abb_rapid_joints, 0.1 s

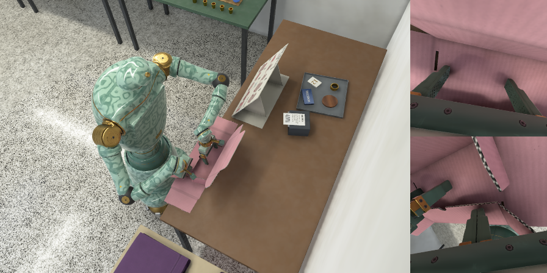R joints 38 31 -39 123 100 -120 102, 403 -94 50, 1 41 -91, -3 -91 -41, 0. L joints 88 20 -101 104 94 -94 118, 457 41 16, 16 0 -99, 2 -100 0, 100. Torso joints 259. Base. Camera 984 -718 1715, -31 42 -85, 87 48 -7
T_ROB_R: MoveAbsJ [38.2,30.7,-38.6,122.6,100.4,-119.9,102.2], vmax, fine, tool0;
T_ROB_R: g_MoveTo 0.0;
T_ROB_L: MoveAbsJ [88.5,19.6,-100.8,104.1,93.6,-93.8,118.1], vmax, fine, tool0;
T_ROB_L: g_MoveTo 100.2;
Set_torso [258.9];
Set_base [0.0,0.0,0.0];

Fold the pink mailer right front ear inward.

T_ROB_R: MoveAbsJ [38.3,30.1,-38.9,120.2,100.3,-120.0,99.6], vmax, fine, tool0;
T_ROB_R: g_MoveTo 5.0;
T_ROB_L: MoveAbsJ [87.1,19.2,-101.3,102.6,92.9,-92.9,118.0], vmax, fine, tool0;
Set_torso [257.6];
Set_base [0.1,-0.1,0.0];
